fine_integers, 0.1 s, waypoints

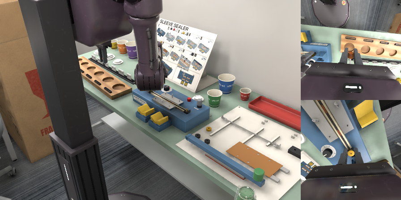R 336 70 80, 0 0 -100, -89 45 0, 21. L 248 295 190, 0 0 -100, 5 100 0, 17. Base. Camera -479 -870 779, 56 65 -52, 73 -68 -6
33648,6987,8014,16442,-26754,-2,2087,24836,29522,19028,-851,-31368,71,1667,0,0,0

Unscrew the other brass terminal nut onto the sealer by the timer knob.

33915,6889,8050,22271,-22117,-6,0,24847,29468,19045,-691,-31429,7,2,-3,16,0
